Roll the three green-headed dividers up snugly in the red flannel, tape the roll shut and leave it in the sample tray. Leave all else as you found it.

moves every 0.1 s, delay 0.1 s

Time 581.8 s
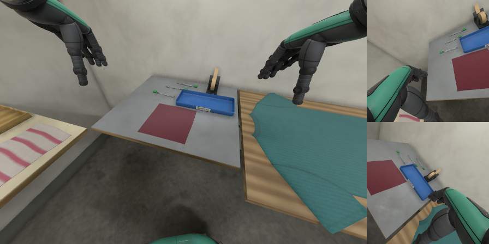C543 R557527320500600500488500599096t515488623i521606624m504606625r487607622l472604602e624523259 L445525330500600500513500401096t515512623i521394624m504394625r487393622l472396602e387516261

hold
B501501499
B505504498
B511507496
B516511493
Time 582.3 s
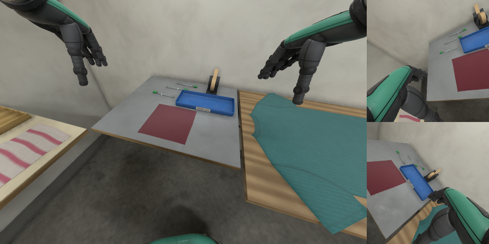C543 R557527320499600501488499599096t515488623i521606624m504606625r487607622l472604602e623523260 L445524330500600501513501401096t515512623i521394624m504394625r487393622l472396602e387516262

B521515490
B526518488
B530521487
B534523485
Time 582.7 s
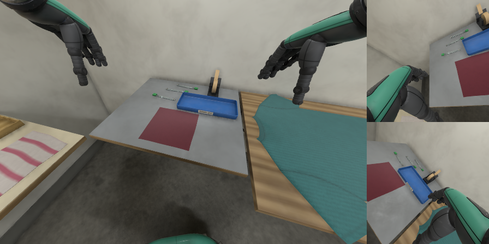C543 R557527320499600500488500599096t515488623i521606624m504606625r487607622l472604602e624523260 L445525330500600500513500401096t515512623i521394624m504394625r487393622l472396602e387516261

B537526483
R499500501 B540527482
B542529482
B543529482
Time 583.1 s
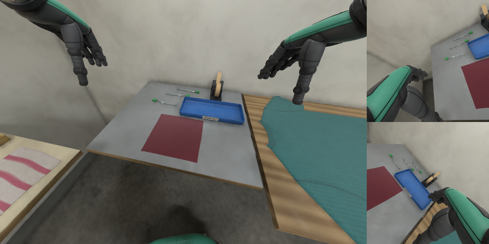C543 R557527320499600500488500599096t515488623i521606624m504606625r487607622l472604602e625523258 L445525330500600500513500401096t515512623i521394624m504394625r487393622l472396602e389516258

B543530481
B543529481
B542529481
B540528482
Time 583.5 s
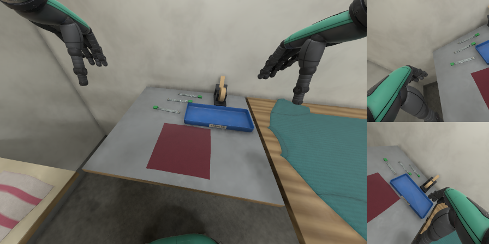C543 R557527320500600500488500599096t515488623i521606624m504606625r487607622l472604602e624523259 L445525330500600500513500401096t515512623i521394624m504394625r487393622l472396602e387516261

B538526483
B535524485
B531521487
B527518488
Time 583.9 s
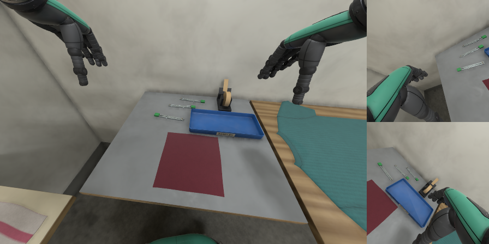C543 R557527320500600500488500599096t515488623i521606624m504606625r487607622l472604602e625523258 L445525330500600500513500401096t515512623i521394624m504394625r487393622l472396602e389516259

B522515490
B517512492
B511508495
B506505498
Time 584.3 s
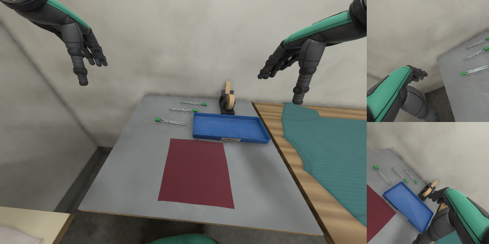C543 R557527320500600500488500599096t515488623i521606624m504606625r487607622l472604602e624523259 L445525330500600500513500401096t515512623i521394624m504394625r487393622l472396602e388516260

hold
hold
hold
hold
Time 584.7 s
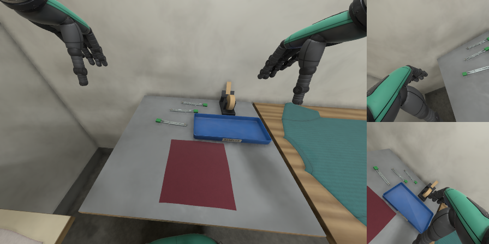C543 R557527320499600500488500599096t515488623i521606624m504606625r487607622l472604602e624523260 L445525330500600500513500401096t515512623i521394624m504394625r487393622l472396602e387516261

hold
hold
L500499499
hold
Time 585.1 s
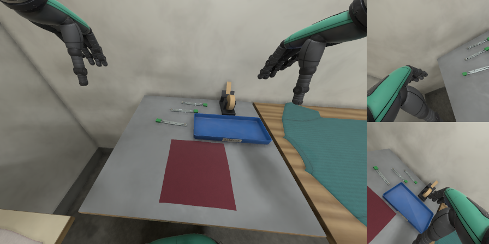C543 R557527320500600500488500599096t515488623i521606624m504606625r487607622l472604602e624523259 L445525330500600500513500401096t515512623i521394624m504394625r487393622l472396602e387516261

hold
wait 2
R499500500
R496501500499499502500
R492502500499497504500
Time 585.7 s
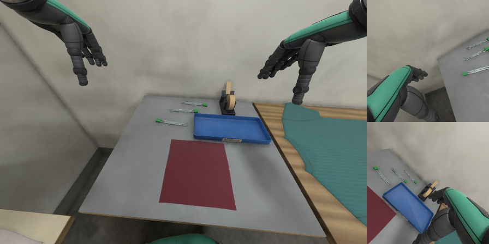C543 R557527320499600500488500599096t515488623i521606624m504606625r487607622l472604602e624523260 L445525330500600500513500401096t515512623i521394624m504394625r487393622l472396602e387516261

R487503500498495506500
R483504499497494508500
R479505499497493511500
R475504499496493513500
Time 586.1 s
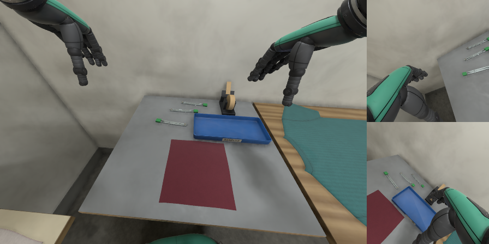C543 R549529320488599496479502598096t515488623i521606624m504606625r487607622l472604602e624524260 L445525330500600500513500401096t515512623i521394624m504394625r487393622l472396602e387516261

R472503498495492515500
R469501497495492518500
R467499496494492521500e501502498
R465495496493493524500e501501498
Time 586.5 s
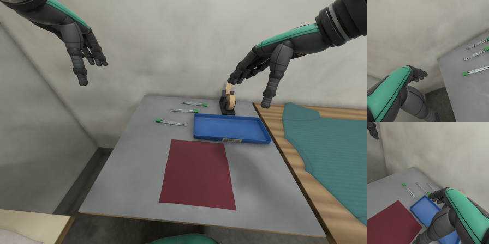C543 R538529319468594488469502595096t515488623i521606624m504606625r487607622l472604602e623525261 L445525330500600500513500401096t515512623i521394624m504394625r487393622l472396602e387516261

R464491496492494526500
R465487498491495529500
R468482501489497531500
R472477505488500533500
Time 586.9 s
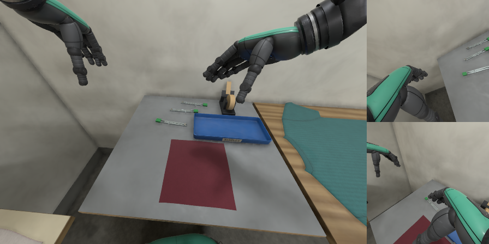C543 R522524317438574473460500592096t515488623i521606624m504606625r487607622l472604602e623527261 L445525330500600500513500401096t515512623i521394624m504394625r487393622l472396602e387516261

R477473510487503535500e501503498
R484470517486507536500
R492469526484511537500
R502473536482514537500
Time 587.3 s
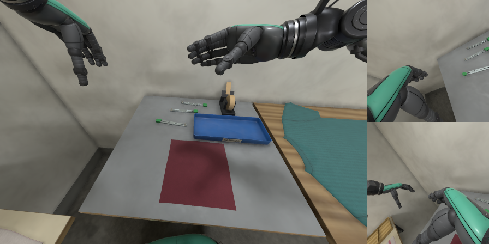C543 R512512323410530468466499594096t515488623i521606624m504606625r487607622l472604602e623529262 L445525330500600500513500401096t515512623i521394624m504394625r487393622l472396602e387516261

R513478546481518537500e501506498
R523486554479522536500e501505498
R532495559475525536500
R536504562471526537500
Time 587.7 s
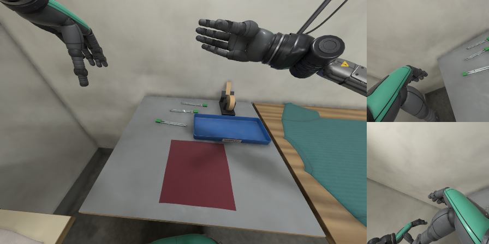C543 R518502343404474493489514598096t515488623i521606624m504606625r487607622l472604602e623532262 L445525330500600500513500401096t515512623i521394624m504394625r487393622l472396602e387516261

R537510562467524542500
R533512558466520548500e488515521
R527513549467515553500e483518526
R521512539471512554500e481517527
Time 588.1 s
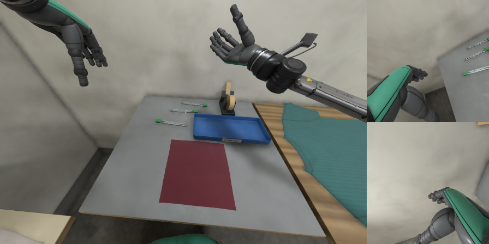C543 R534504369440431541496554584096t515488623i521606624m504606625r487607622l472604602e620537267 L445525330500600500513500401096t515512623i521394624m504394625r487393622l472396602e387516261

R518514531475509555500e479516525
R516517526479508555500e478516524
R513520521481508555500e477516522
R510526517483509554500e476517521
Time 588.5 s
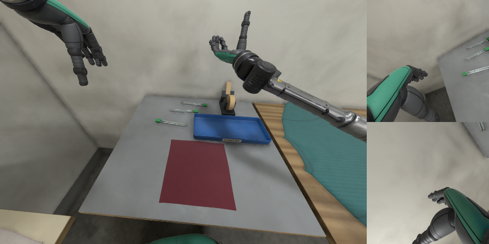C543 R544511383506428570458561567096t515488623i521606624m504606625r487607622l472604602e612543277 L445525330500600500513500401096t515512623i521394624m504394625r487393622l472396602e387516261

R507529513485509554500e475515519
R503534508486510553500e475515517
R499535504488511551500e475515516
R496536500489513549500e474514514
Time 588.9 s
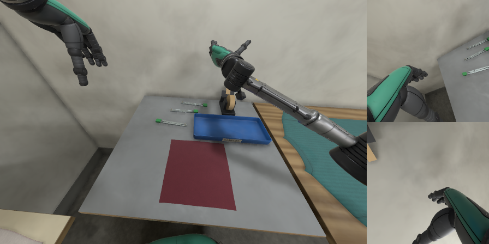C543 R549527388562476575429525566096t515488623i521606624m504606625r487607622l472604602e599551287 L445525330500600500513500401096t515512623i521394624m504394625r487393622l472396602e387516261

R493537498490514547500e475513512
R492534496491515545500e476511510
R491533494491515543500e478510509
R491530494490516542500e480507508
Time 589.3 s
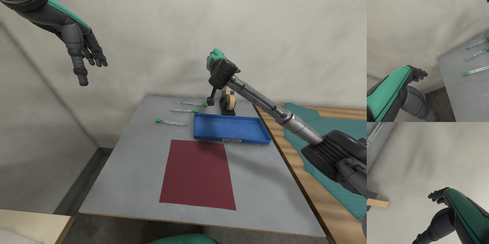C543 R547543386574525562438493578096t515488623i521606624m504606625r487607622l472604602e592556290 L445525330500600500513500401096t515512623i521394624m504394625r487393622l472396602e387516261

R491527494489516540500e482504507
R490523494489516538500e485502507
R490519494489516536500e487500506
R489516494488515533500e489500505
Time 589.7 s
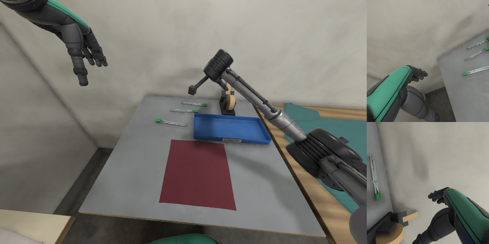C543 R542556383558572538467478592096t515488623i521606624m504606625r487607622l472604602e584558293 L445525330500600500513500401096t515512623i521394624m504394625r487393622l472396602e387516261

R489511494489514531500e491498505
R489509493489513528500e493498504
R489505493490512524500e493498504
R490503494490510520500e494498503
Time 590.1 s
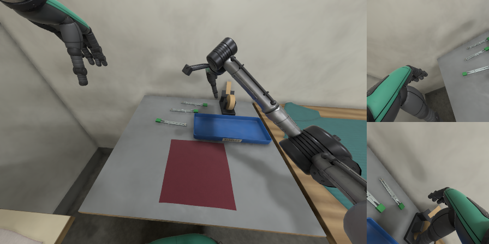C543 R536562379527595516495485599096t515488623i521606624m504606625r487607622l472604602e581557295 L445525330500600500513500401096t515512623i521394624m504394625r487393622l472396602e387516261

R491502494491509517500e495499502
R492501495493507514500e496499502
R494500496495506511500e497499501
R496500497496504507500e498499501
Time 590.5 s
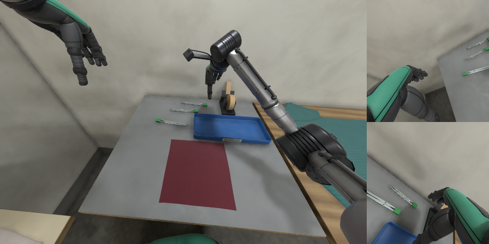C543 R532563376505600503510497599096t515488623i521606624m504606625r487607622l472604602e578556296 L445525330500600500513500401096t515512623i521394624m504394625r487393622l472396602e387516261

R498499498498502504500
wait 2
R500500500
Ri499500500m500495500r500499500
Ri497500500m500471496r500482501l500494503
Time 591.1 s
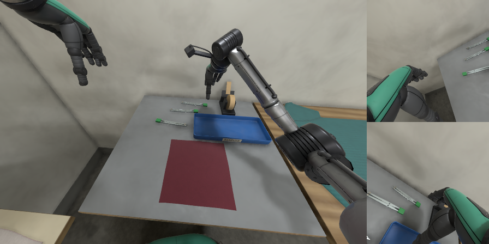C543 R531563376500600500513500599096t515488623i521606624m504606625r487607622l472604602e578557296 L445525330500600500513500401096t515512623i521394624m504394625r487393622l472396602e387516261

Ri496500500m501447477r501452490l503467506
Ri496500500m502449460r502439461l507441489
Ri497500500m502471457r502459450l507445460
Rm501491473r501485460l502473456
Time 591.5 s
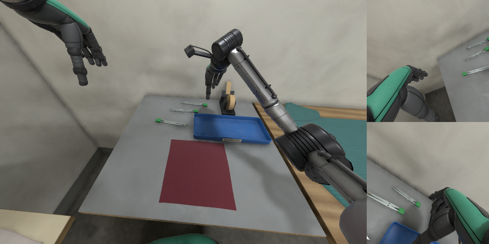C543 R531563376500600500512500599076t515488623i517605624m505553602r488555608l476567607e578557296 L445525330500600500513500401096t515512623i521394624m504394625r487393622l472396602e387516261

Rm500499490r501498482l501496473
Rm500499497l500501492
Rr500500498l501500498
Rl501500498 Li499500500m500505500r500501500
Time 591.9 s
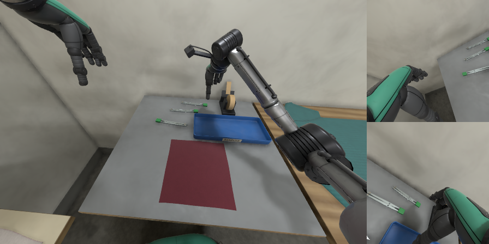C543 R531563376500600500512500599071t515488623i515604624m506544575r490540567l478539563e578557296 L445525330500600500513500401096t515512623i521394624m504394625r487393622l472396602e387516261

Rr500500499 Li497500500m500529496r500518501l500505503
Rl500500498 Li496500500m501553477r500547490l503533506
Li496500500m502551460r502562461l507560489
Li497500500m502529457r503542450l507556459
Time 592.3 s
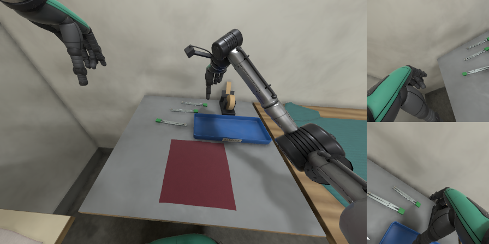C543 R531563376500600500512500599071t515488623i515604624m506543575r490540566l479539561e578557296 L445525330500600500513500401080t515512623i518395624m505439611r487431617l474420609e387516261

Lm501509473r501516460l502527455
Lm500501490r501501482l500503473
Lm500501497l501499493
R500500500t500502501i500498501 L500501500t500498501i500502501r500500497l501500496
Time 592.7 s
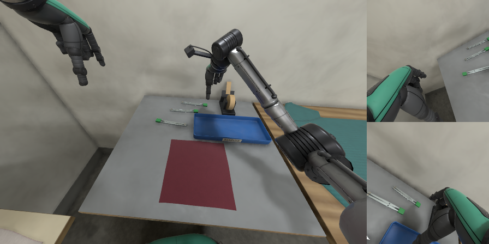C543 R531563376500600500512500599071t515488623i515604624m506543575r490540566l479539560e578557296 L445525330500600500513500401071t515512623i515396624m506456576r490460568l478461563e387516261

R499503504t500507501i500492501 L502507506500501500500t500493501i500507501m500500499
R497506508t500512501i500488501 L504515512500502500500t500488501i500512501r500500499
R496508511t500514501i500487496 L505520517500502500500t500487501i500513497
R495508511i500489490 L505522517500502500500i500511491
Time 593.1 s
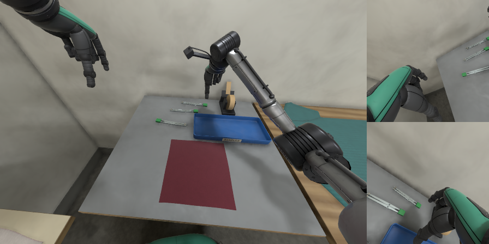C543 R530565378500600500512500599057t515496624i515593625m506543575r490540566l479539560e577557297 L446529334500600500511500401057t515504624i515407625m506456574r490460566l479461560e388517262

R496508511i500488483 L506521516500502500500i500512484
R496507510t500501497i501489487 L506521516500502500500t500499497i501511486
R496508510500500500500t500505493i501490493 L505520516501503500500t500495493i501510492
R496508511t500510484i500497498 L505520517501503500500t500489485i501508498
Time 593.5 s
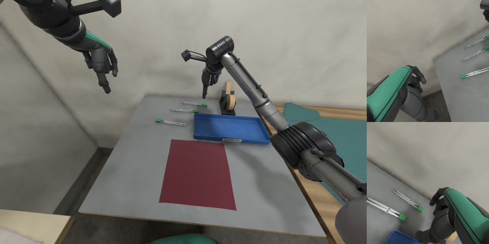C543 R528569383500600500512500599038t516506623i516575608m506543575r490540566l479539560e573556298 L448539342500600500508500400039t516494623i516425608m506456574r490460566l479461560e390522266

R496508511t500510484i500496499 L505521517t500489484i500504499
R495508511t501509489 L506521517500502500500t500490489i500502500
R496508511t501509496i500497500 L506520516t501491495i500501500
R496508511t500504499i501494499m500500499r500500499l500500499 L505520516501503500500t500497500i501506498m500500499r500500499e505505506
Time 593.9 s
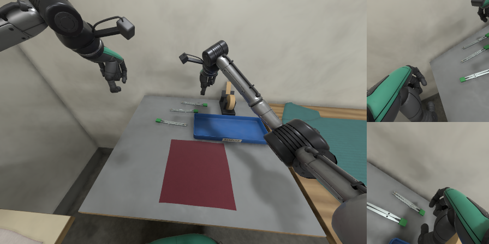C543 R526572387500600500512500599024t516518607i517571607m506543575r490540566l479539560e570556299 L450547348500600500505500400024t516482607i517429608m506456574r490460566l479461560e392524268

R496508511t500499500i500499501r500501500 L505521516t500502500i500501500m501500500r500500501e505505505
R496508510500501500500t501501500 L505520516501502499500t501498499r500500501
R495507510t501503500 L506520516500502499500t501498499i500500501
R496509510t500506498i501494497r500500499 L505521516500503500500t501491497i502508496m500500498r500500498l500499498
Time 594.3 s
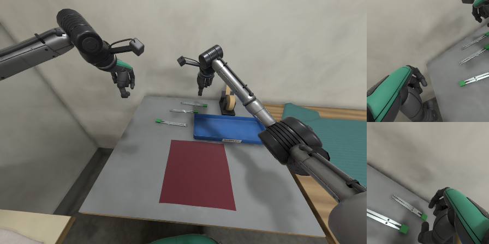C543 R524576393500600499513501599019t517522607i517570608m506543574r490541566l478539559e566554301 L453557356500600500501500400019t517478606i517431608m507456574r490460566l479461560e395528272

R496508511t500501500i500500499m500500501r500499500 L505520517t500498500i500499500m499500500r500500499l500499500
R497507511i500502500 L505521517501502500500l500500501
R497507510 L505521516501502500500r500500501
R496507509 L506520516501503500500
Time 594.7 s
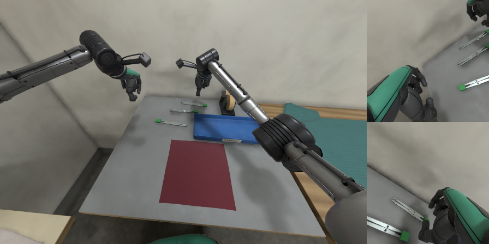C543 R523579397500600499513501599017t517524607i517569607m506543574r490540566l478539559e562553301 L455564362500600500498500400017t517475606i517431607m506456574r490460565l478461560e398531274

R497508509 L506520516
R497509510 L505520516500502500500
R499511510 L505521516500502500500
R499512509 L505520517501502500500e511505508
